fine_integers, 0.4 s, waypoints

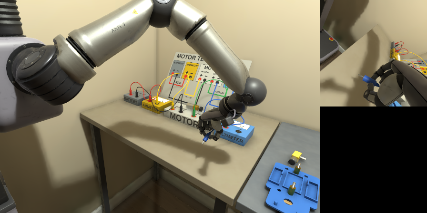R 399 -375 84, 4 0 -100, 17 98 0, 3, tips 14 28 90, 15 47 92, 6 38 53, -8 36 47. Base. Camera -87 -581 404, 71 58 -39, 64 -77 1
39876,-37520,8378,2714,30909,-17,262,1441,2755,8997,1537,4741,9170,580,3813,5266,-831,3553,4666,0,0,0

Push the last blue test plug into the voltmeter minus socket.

48516,-40162,11623,1910,25956,-475,6,1506,3334,8744,1638,4176,8811,582,3815,5257,-829,3556,4658,0,11,1
